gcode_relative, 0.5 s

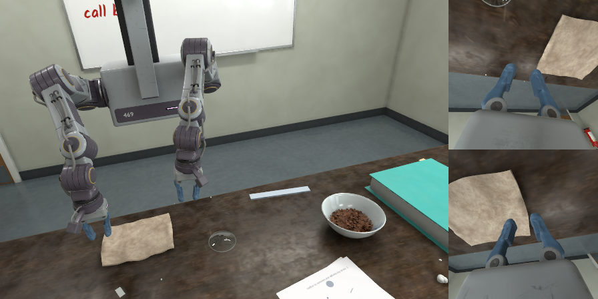R 482 -193 55, 0 0 -100, 0 -100 0, 24. L 459 55 95, 1 -11 -99, 0 -99 11, 24. Base. Camera 1127 6 601, -85 21 -48, 27 96 -6

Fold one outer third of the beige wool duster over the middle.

T2 G91 G1 X-34.7 Y86.9 Z54.2 A3.9 B0.3 C0.1 S24.1
